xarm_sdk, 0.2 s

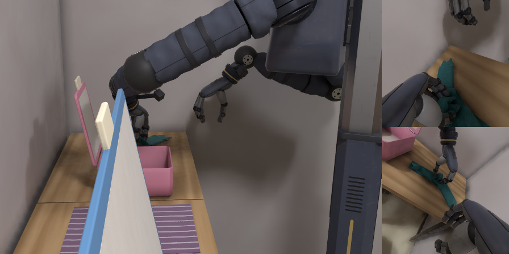R 349 -179 84, 0 -1 -100, 94 35 -1, 38, tips 15 20 124, 21 73 125, 4 73 125, -12 74 121, -28 76 109. L 525 -25 31, 0 0 -100, -15 99 0, 31, tips 15 -24 124, 21 -70 125, 4 -70 125, -12 -70 122, -27 -72 110. Base. Camera -138 1306 510, 34 -90 -28, -94 -35 1
right.set_servo_cartesian([348.6, -179.0, 83.7, -179.7, 0.4, 110.7])
right.set_gripper_position(336)
right.move_thumb(14.9, 20.3, 124.4)
right.move_index(20.8, 73.4, 125.1)
right.move_middle(3.9, 73.0, 125.3)
right.move_ring(-12.3, 73.7, 121.5)
right.move_little(-27.8, 75.8, 108.9)
left.set_servo_cartesian([525.5, -24.7, 30.9, 180.0, -0.1, -171.5])
left.set_gripper_position(270)
left.move_thumb(15.1, -24.1, 124.0)
left.move_index(20.9, -69.5, 125.1)
left.move_middle(4.4, -69.8, 125.4)
left.move_ring(-12.5, -69.8, 121.7)
left.move_little(-27.3, -72.1, 109.5)
base.move(0.0, 0.0, 0.0)

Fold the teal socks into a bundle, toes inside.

right.set_gripper_position(337)
right.move_middle(3.8, 73.6, 125.2)
right.move_ring(-12.3, 73.7, 121.4)
right.move_little(-27.7, 75.9, 108.9)
left.set_servo_cartesian([526.0, -25.6, 38.8, 180.0, -0.1, -171.5])
left.set_gripper_position(276)
left.move_thumb(15.0, -24.0, 124.0)
left.move_index(20.9, -70.2, 124.9)
left.move_middle(4.5, -70.3, 125.1)
left.move_ring(-12.5, -69.9, 121.7)
left.move_little(-27.3, -72.3, 109.5)
base.move(0.1, 0.0, 0.0)
